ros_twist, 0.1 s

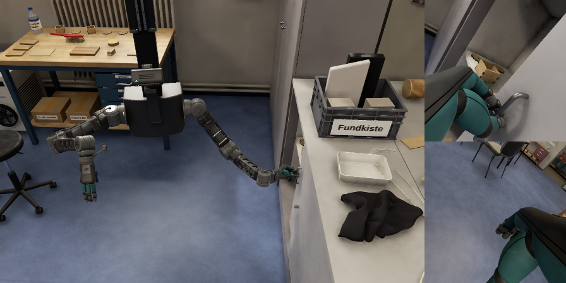R 579 -287 706, 0 0 -100, 100 0 0, 96, tips 15 -12 123, 21 106 124, 4 106 125, -13 107 122. L 418 763 488, 25 91 -34, 96 -27 -1, 0, tips 15 -39 123, 22 -51 124, 4 -54 126, -13 -52 121. Base. Camera 1763 116 1887, -77 10 -63, 14 99 -2

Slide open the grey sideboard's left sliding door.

right_twist: {linear: {x: 0.000, y: 0.000, z: 0.000}, angular: {x: 0.00, y: 0.00, z: 0.00}}
right_gripper: {position: 0.096}
right_thumb: {thumb_x: 0.000, thumb_y: 0.000, thumb_z: 0.000}
right_index: {index_x: 0.000, index_y: 0.000, index_z: 0.000}
right_middle: {middle_x: 0.000, middle_y: 0.000, middle_z: 0.000}
right_ring: {ring_x: 0.000, ring_y: 0.000, ring_z: 0.000}
left_twist: {linear: {x: 0.123, y: -0.027, z: -0.010}, angular: {x: 0.00, y: 0.00, z: 0.00}}
left_gripper: {position: 0.000}
left_thumb: {thumb_x: 0.000, thumb_y: 0.000, thumb_z: 0.000}
left_index: {index_x: 0.000, index_y: 0.000, index_z: 0.000}
left_middle: {middle_x: 0.000, middle_y: 0.000, middle_z: 0.000}
left_ring: {ring_x: 0.000, ring_y: 0.000, ring_z: 0.000}
cmd_vel: {linear: {x: 0.000, y: 0.000}, angular: {z: 0.00}}
